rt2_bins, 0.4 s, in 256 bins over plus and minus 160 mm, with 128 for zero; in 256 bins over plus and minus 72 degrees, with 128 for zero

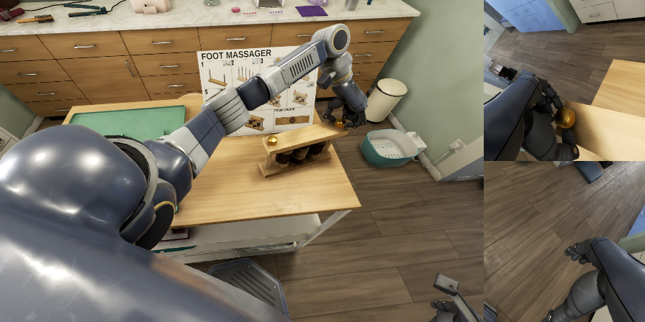R 277 -329 888, -17 12 -98, 80 -56 -21, 96, tips 15 -12 123, 21 106 124, 4 106 125, -13 107 122, -28 104 102. L 619 25 1014, -1 1 -100, -9 100 1, 20, tips 17 -23 106, 17 -71 108, 6 -43 73, -10 -40 65, -22 -40 58. Base. Head 33 56. Camera 93 39 1445, 47 31 -83, 55 -83 0

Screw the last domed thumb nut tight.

0 128 128 128 128 128 128 0 128 128 128 128 128 128 128 128 128 128 128 128 128 128 128 127 130 128 129 128 198 203 128 128 128 128 128 128 128 128 129 128 128 128 128 128 129 128 128 128 128 128
